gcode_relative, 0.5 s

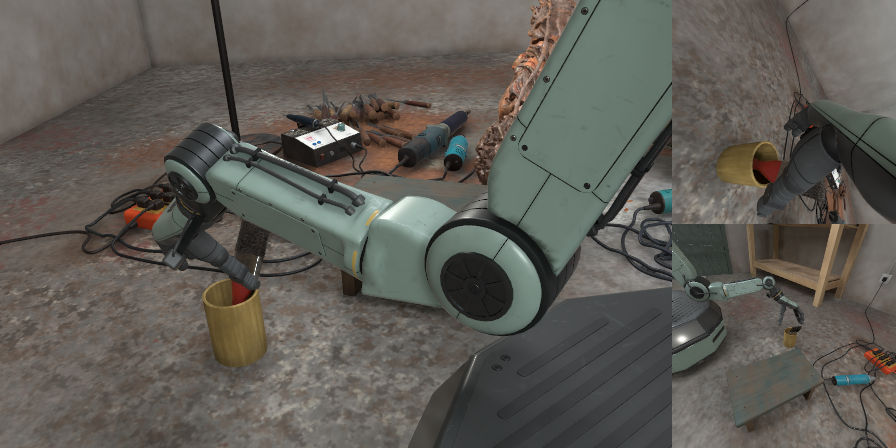R 697 126 165, 15 -41 -90, 94 35 0, 115, tips 19 -13 147, 27 125 149, 5 125 150, -16 122 146. Camera -53 385 606, 75 -48 -45, -57 -82 -8

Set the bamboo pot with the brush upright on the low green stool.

G91 G1 X2.7 Y-7.6 Z-43.2 A0.0 B0.0 C0.0 S109.3
M100 (thumb) 0.1 6.6 0.7
M100 (index) 0.3 -5.1 0.8
M100 (middle) 0.0 -3.6 0.3
M100 (ring) -0.1 -2.7 -1.1
